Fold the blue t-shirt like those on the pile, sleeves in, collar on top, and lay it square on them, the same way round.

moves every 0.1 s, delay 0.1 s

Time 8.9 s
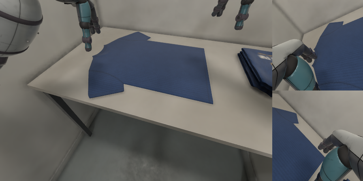C550 R586536367500600500495500600119t521487652i530630654m506630655e653477246 L459548355500600500504500400119t521514652i530370654m506370654e376565298 E497550

hold
E490499
E465496
E431492
E399489
E379487
E378487
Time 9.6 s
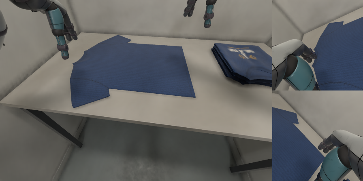C548 R554536382500600500474500597119t521487652i530630654m506630655e646478278 L433549343500600500526500403119t521514652i530370654m506370654e364565269 E485548

E395488
E428492
hold
hold
hold
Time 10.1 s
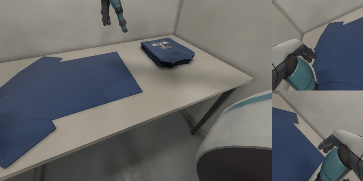C545 R474538388500600500431500572119t521487652i530630654m506630655e605479341 L387550296500600500569500428119t521514652i530370654m506370654e362567198 E456545

hold
hold
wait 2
B496497500
B487490500
B476481500
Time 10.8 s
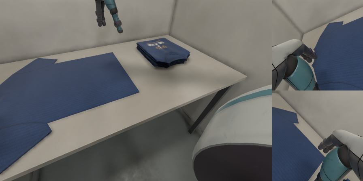C545 R472538388500600500430500571119t521487652i530630654m506630655e603479343 L385551294500600500570500429119t521513652i530370654m506370654e362566195 E455545

B467474500
B462471500
B462471500
B467474500
B476481500
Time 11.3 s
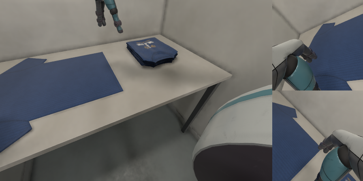C545 R471538388500600500430500571119t521487652i530630654m506630655e600479343 L385550294500600500570500429119t521514652i530370654m506370654e359567196 E455545

B488491500
hold
hold
hold
hold
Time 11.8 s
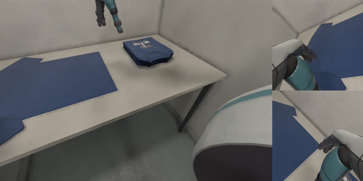C545 R471538388500600500430500571119t521487652i530630654m506630655e604479343 L385551294500600500570500429119t521513652i530370654m506370654e363567195 E455545

hold
hold
hold
hold
hold
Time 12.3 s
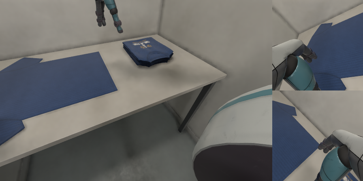C545 R471538388500600500430500571119t521487652i530630654m506630655e603479343 L385550294500600500570500429119t521514652i530370654m506370654e362567195 E455545

hold
E504499
E523497
E554494
E589490
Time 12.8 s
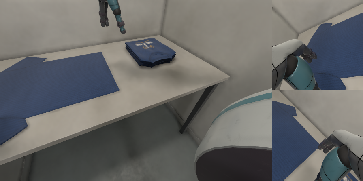C545 R478538389500600500433500574119t521487652i530630654m506630655e607479338 L388550299500600500567500426119t521514652i530370654m506370654e361567201 E457545

E617487
E628486
E622487
E598489
E562493
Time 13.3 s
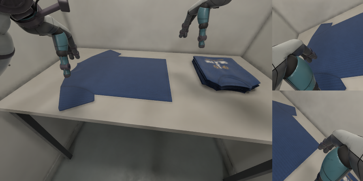C541 R571539374500600500485500599119t521487652i530630654m506630655e651481261 L446552349500600500515500401119t521514652i530370654m506370654e369568282 E491541

hold
hold
hold
hold
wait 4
L501500500500501501500e498496500
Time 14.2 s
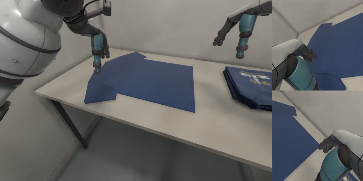C540 R593540361500600500500500600119t521487652i530630654m506630655e654481236 L466552356500600500500500400119t521514652i530370654m506370654e379569302 E500540

L503500501501502502500e496492499
L504500501502504502500e493488498
L504499501502505502500e491484498
L504501502501505503500e489481497
L504501502502506504500e488477495
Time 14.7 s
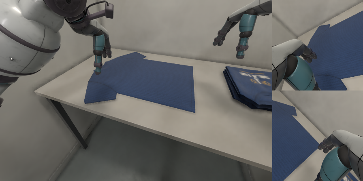C540 R593539361500600500500500600119t521487652i530630654m506630655e654481236 L467552356496600502494502400119t521514652i530370654m506370654e377564302 E500540

L504503502502507504500e485474493
L502505501501507504500e483473491
L500506502501507504500e482471489
L497507502501508503500e480469485
L494510501500508503500e479470483
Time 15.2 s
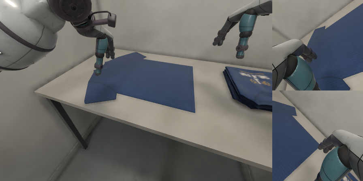C540 R593540361500600500500500600119t521487652i530630654m506630655e654481236 L468555357488599506481503402119t521514652i530370654m506370654e370550298 E500540

L491511501500507502500e480469481
L489512501499506502500e479470479
L485512500498505501500e478471476
L483513500498505500500e478473474
L480514499498504499500e478475472
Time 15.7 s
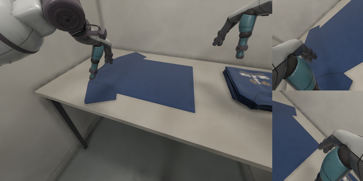C540 R593540361500600500500500600119t521487652i530630654m506630655e654481236 L462561358484599505470500405119t521514652i530370654m506370654e360535289 E500540

L479514498498503498500e480477472
Re499499500 L478513498498502497500e480481471
Re499499500 L479512498498502496500e482484471
L479512497498502495500e484487472
L479511497498501495500e485489473
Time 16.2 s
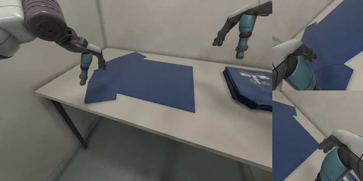C540 R593540361500600500500500600119t521487652i530630654m506630655e654481236 L452568357488599503465498406119t521514652i530370654m506370654e350523275 E500540

L481510496499500495500e486491474
L483508496499500495500e488494477
L485508497499500496500e490495480
L488506498499500496500e492495483
L490505498500500496500e494498486
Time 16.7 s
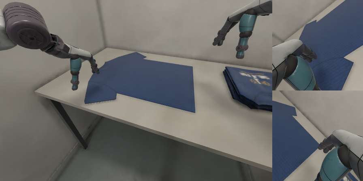C540 R593539361500600500500500600119t521487652i530630654m506630655e654480236 L443572355496600500464499407119t521514652i530370654m506370654e343518263 E500540

L493503498500499497500e495499489
L495503498e496500493
L498501499500500499500e498500496
hold
L499501500
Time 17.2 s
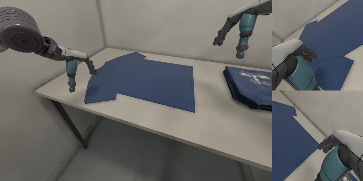C540 R593539361500600500500500600119t521487652i530630654m506630655e654481236 L441574354500600500465500406119t521514652i530370654m506370654e341518258 E500540

hold
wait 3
R502500499
R504500499500501500500
R505500498
R507500497500502500500
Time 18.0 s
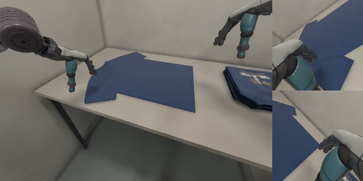C540 R594539361500600500501500600119t521487652i530630654m506630655e654481236 L441574354500600500465500406119t521514652i530370654m506370654e341518257 E500540

R508500496500502500500e503501493
R510500495500503500500e503500492
R511501495500503500500e503501492
R513501494500503501500e504503491
R514501494500503501500e504504490
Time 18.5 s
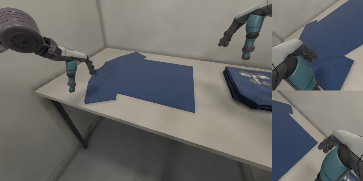C540 R598540359500600500505500600119t521487652i530630654m506630655e656482233 L441574354500600500465500406119t521514652i530370654m506370654e341518257 E500540

R516501493500504500500e504504489
R516502492500505500500e505505489
R517502492500505501500e505505488
R517503491499504501500e505505487
R518504490499505501500e506507486
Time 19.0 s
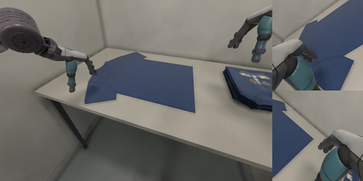C540 R606541355498600501513500599119t521487652i530630654m506630655e659485226 L441574354500600500465500406119t521514652i530370654m506370654e341518257 E500540

R518505489500505501500e506508486
R518506489500505501500e506508485
R518506488499505501500e506509486
R518507488499506502500e506511486
R517508488499506502500e507512486
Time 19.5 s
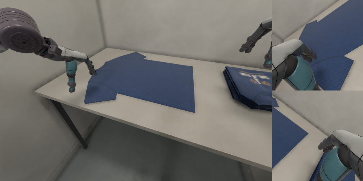C540 R616543349495600500521501598119t521487652i530630654m506630655e662490219 L440574354500600500465500406119t521514652i530370654m506370654e341518257 E500540

R516509488499506502500e507513486
R515510488499505502500e506513487
R514512488499505502500e506515487
R513512489499505503500e506516488
R511513489499505503500
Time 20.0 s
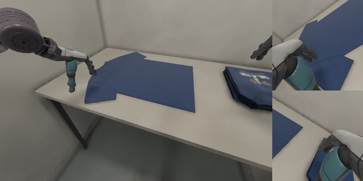C540 R624548343491600500531503595119t521487652i530630654m506630655e666498211 L440574354500600500465500406119t521514652i530370654m506370654e341518257 E500540

R509514490499505503500
R507515490499505503500e506518492
R505516490499504503500e506520493
R503516491499504503500e506521494
R501517493498504504500e505522497
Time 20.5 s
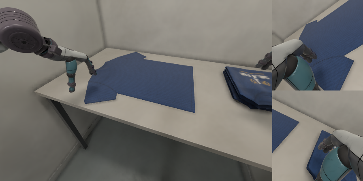C540 R628556338485599500539506592119t521487652i530630654m506630655e669508206 L441574354500600500465500406119t521514652i530370654m506370654e341518257 E500540

R499517494498503504500e505523499
R496518495498503503500e505524500
R494516496499502503500e505523501
R492518496498502503500e504524504
R490515498499502503500e504523505
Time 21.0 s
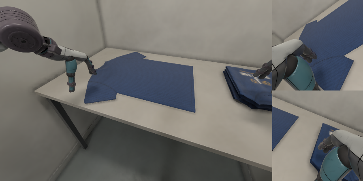C540 R626564335478598499543511589119t521487652i530630654m506630655e672519205 L440574354500600500465500406119t521514652i530370654m506370654e341518257 E500540

R487517499498501503500e503524509
R485513501499500503500e503521508
R484516501499500503500e502522511
R482512502499500502500e501519512
R480512502e501518515
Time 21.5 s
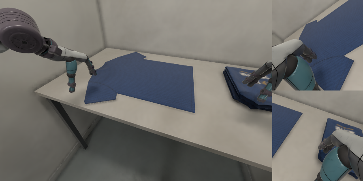C540 R619572334472596498544515588119t521487652i530630654m506630655e673531208 L440574354500600500465500406119t521514652i530370654m506370654e341518257 E500540

R479512503498500501500
R479508504499499502500
R478509504
R477507503499499500500e499511518 Le501500500
R476506504499498500500e499509520
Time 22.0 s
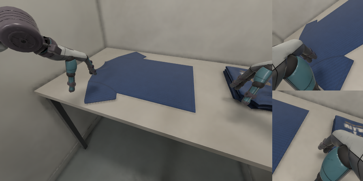C540 R609577336470595495543518588119t521487652i530630654m506630655e673539216 L441573354500600500465500406119t521514652i530370654m506370654e341518257 E500540

R475505505e498506520 Le500500499
R475507504500498499500e497507521
R475502504500498498500e498504521
R476501503500498498500e497501521
R478501503500498498500e496500520
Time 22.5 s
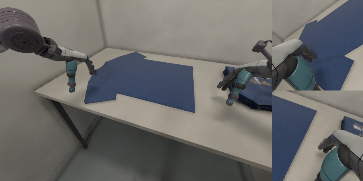C540 R596580338471596494540518590119t521487652i530630654m506630655e672543227 L441574354500600500465500406119t521514652i530370654m506370654e341518257 E500540

R478500503500498498500e497499519
R479500502500498498500e496498519
R481499502500498497500e496497519
R481498502501498497500e495495519
R482498502501498497500e495493518
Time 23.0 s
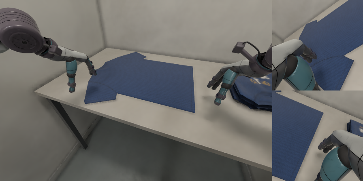C540 R585580339476597493538516591119t521487652i530630654m506630655e670542237 L441574354500600500465500406119t521514652i530370654m506370654e341518257 E500540

R483497501501498497500e495492516
R485496501501498496500e495491516
R486497501501499496500e495491516
R487498501501499496500e495491515
R488496501501499496500e495490514
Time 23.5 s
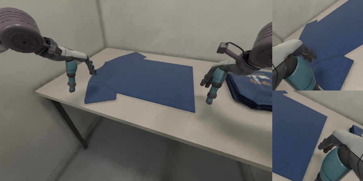C540 R577579340482598494536512592119t521487652i530630654m506630655e667538246 L440574354500600500465500406119t521514652i530370654m506370654e341518258 E500540

R490496500501499496500e495489512
R490496500501499496500e495489511 Le501497500
R491497499501499496500e495489511
R493498500501499497500e496490509 Le500504501
R494496501501499497500e496489508
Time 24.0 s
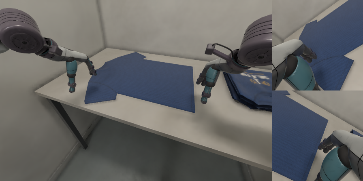C540 R572578340489599496536508593119t521487652i530630654m506630655e665533253 L440574354500600500465500406119t521514652i530370654m506370654e341518258 E500540

R495497500501500497500e496490508 Le500502500
R495496499501500497500e496491507
R496497499501500497500e496491506
R496497500501500497500e496489506
R497498500501500497500e497492505
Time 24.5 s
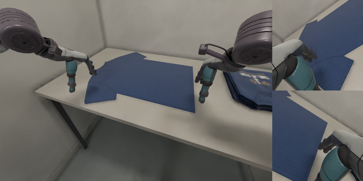C540 R570575340495600498535504594119t521487652i530630654m506630655e663527256 L441574354500600501465500406119t521514652i530370654m506370654e341518257 E500540

R497497500501500498500e497493504
R498498500501500498500e498494503
Re497495503
R499498500501499498500
hold
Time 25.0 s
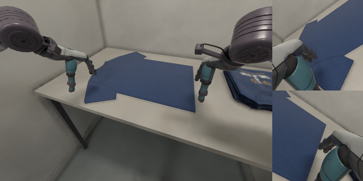C540 R569574340498600500535501594119t521487652i530630654m506630655e661523258 L440573354500600500465500406119t521514652i530370654m506370654e341518257 E500540

R499500499
hold
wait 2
R500501500t500503501i500497501m500496500 L500501500t500497501i500503501m500504500
R500502501t500507501i500493501m500493500 L500503500t500493501i500507501m500507500e500506502
R500505501t500510501i500490501m500490500 L500506500t500490501i500510501m500510500e499508501
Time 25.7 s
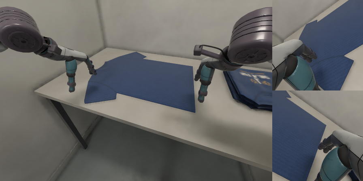C540 R568574340500600500535500594119t521487652i530629654m506630654e661523258 L441574354500600500465500406119t521513652i530371654m506370654e341518257 E500540

R500509500t500511500i500489500m500489500 L500508500t500489500i500511500m500511500e500509502
R500512499t500510500i500490500m500489500 L500510500t500490500i500510500m500511500
R500512500t500510500i500490500m500489500 L501511501t500490500i500510500m500511500
R500514500t500511500i500490500m500489500e499501501 L501514501t500489500i500510500m500511500
R500516501500501500500t500512500i500489500m500489500 L500516501t500488500i500511500m500511500
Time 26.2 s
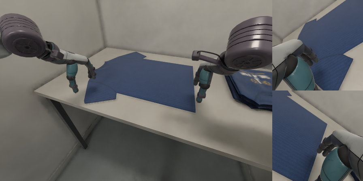C540 R568578340500600500535500594090t522503653i530612655m506613654e661525258 L441578354500600500465500406090t522498653i530388655m506387654e340522258 E500540

R500516501t500512500i500489500m500489500 L499517500t500488500i500511500m500511500
R499518501t500511500i500489500m500489500 L499518500t500489500i500511500m500511500
R499517501t500510500i500489500m500488500 L500517500t500490500i500511500m500512500
R500517501t500509500i500489500m500488500 L501517501t500491500i500511500m500512500
R500517500t500509500i500493500m500489500 L500517501499500500500t500491500i500507500m500511500
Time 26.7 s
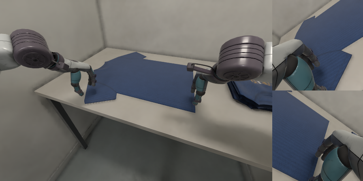C540 R568587340500600500535500594056t522519653i530596655m506596655e661527260 L441587355500600500465500406056t522481653i530404655m506404654e340525259 E500540

R501516500t500509500i500494500m500495500 L499516501t500491500i500506500m500505500
R501516500t500502500i500496500m500497500 L500515500t500501500m500501500
R501514501t500503500e499502501 L500514500t500493498i500509498m500503499
R500511501t500501500i500497500m500498500 L500511500t500499500i500502500m500501500
R500508501t500506499i500495499m500497499 L500510499t500498500i500502500
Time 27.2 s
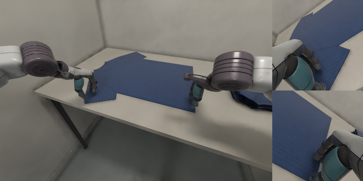C540 R569596341500600500535500593037t522528653i530586655m506586655e661531260 L441595355500600499465499406038t522472653i530415655m506414654e341528260 E500540

R501508500t500502500i500500499m500499500 L500507499t500493499i500504499m500503499
R501505500i500501500m500501500 L500504500t500499500i500498500m499500500
Lm500499500
Rt500499500 Lm500498501
hold
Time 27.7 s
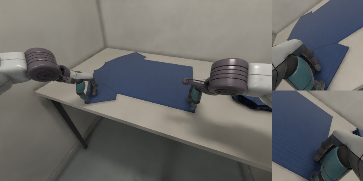C540 R569600341500600500535500593033t521531653i530585655m506585654e661532261 L441599355500600500465500406031t522467653i530416654m505415654e341529260 E500540

hold
R500501500 L500501500
R500502500 L500502500
R500503500 L500503500
R500503500 L500503500
R500503500 L500504500
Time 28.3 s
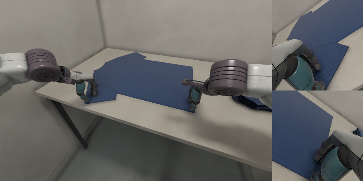C540 R569600341500600500535500593034t521531653i530585655m506585654e661532261 L441600355500600500465500406034t521469653i530415654m506414655e341530260 E500540

R500503500 L500504500
R500503500 L500503500
R500503500 L500503500
R500503500 L500503500
R500503500 L500503500
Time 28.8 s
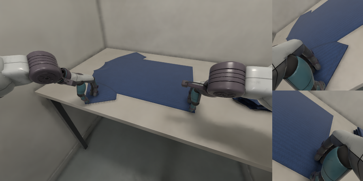C540 R569602341500600500535500593034t521531653i530585655m506585654e661533261 L441602355500600500465500406034t521469653i530415654m506414655e341530261 E500540

R500504500 L500504500
hold
R500503500i500501500 Lt500501501
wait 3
Lt500501500m500501500
hold
Ri501501500
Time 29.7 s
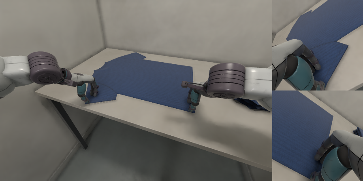C540 R569602341500600501535499594034t521531653i530585654m506585654e661533261 L441602355500600500465500406034t521469653i530415654m506415654e341531261 E500540

Li501500501
R500503500500500500500
R499503500501500499500m499500501 L499504500
R499504500502500499500 Lt500501500
R499504500502500499500i500501501 Lm500499500
R500504500 L500505500
Li500500499
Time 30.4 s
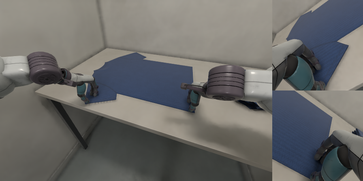C540 R569602341501600504535496593034t521531653i530586655m505585655e661534261 L441602355500600500465500406034t521469653i530415655m506415655e341531261 E500540

Ri499500500m501500500
L500504500
Li499500500
Rt501499501
L500504500i499500500
Lt500502500
hold
Rt502499500m500500499
R500504500501500499500
Ri501500499
Li501499501
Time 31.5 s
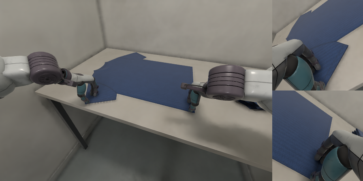C540 R569602341501600504535496594034t521531653i529586655m506585654e661534261 L441602355500600500465500406034t521469653i529415654m506415654e341531261 E500540

R500504501499500500500
R501504501498500501500
R501504501498501501500t502498501 L500505500t500501501
Rt501502500i499500500
R499503501t500507499i499497500m500498500 Lt500498500i500501500m500502500
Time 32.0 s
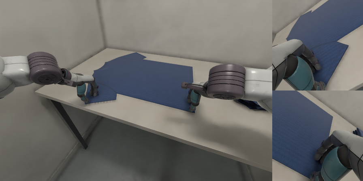C540 R569602341501600502535498594034t522531653i530585654m506585654e661534261 L441602355500600500465500406034t521470653i530415655m506415654e341531261 E500540

R500504502t501514497i499493499m500496499 L500505501t501495499i500505499
Rt502521494i500488497m500493498 L500504502t501488497i500509498m500504499
R501504502t502520494i500487497m500493498 L501504503t502481495i500513496m500506498
R501503502t501514496i500490498m500494499 L501504502t502480494i499514496m500507498
R500503502i500494499m500496500 L501503502t501485495i499511497m500506498
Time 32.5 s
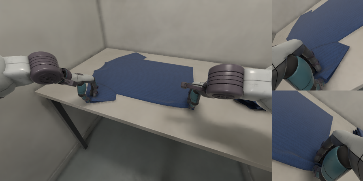C540 R569603342501600502536498593006t523550648i530575652m506579652e661534261 L441602356500600500465500406017t522459651i530423653m506419653e341531261 E500540

R500503502t500506499i500494499m500496500 L500503501t501491497m500504499
R501503502 L501503502t500493499i500506499m500503500
R501504502t500508498i500493498m500496500 L501503502t501492498i500507498m500503500
R501504502t500507498i500493498 L501504502t501491498i500508498m500504500
R501504503t500509497i500492498m500496500 L501504502t501490497i500509498m500504500
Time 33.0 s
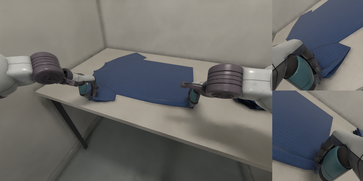C540 R569603343501600502536498593000t523553649i530572652m506573652e661534262 L441603357500600500465500406000t523449649i529430652m506426652e341531262 E500540

L501504503
R501505503t500511496i500490497m500496499 L501505503t501489497i500511497m500503500
R501505503t500512496i500490497 L501505503t501487496m500503500
R501504503i499489497m500497499 L501505503i500511496
R501505503t500513495m500497499 L501505503t501486495i500512496m500503500
